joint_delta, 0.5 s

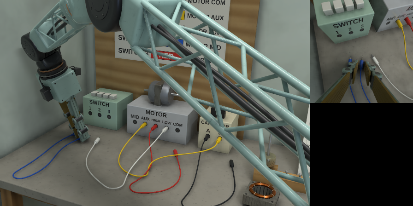R joints 29 64 51 -22 66 96, 894 -615 28, -15 -30 -94, -90 44 0, 24. Torso joints 9. Camera 235 325 545, 36 -87 -34, -92 -39 3

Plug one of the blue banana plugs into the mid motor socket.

R500499503501496500476
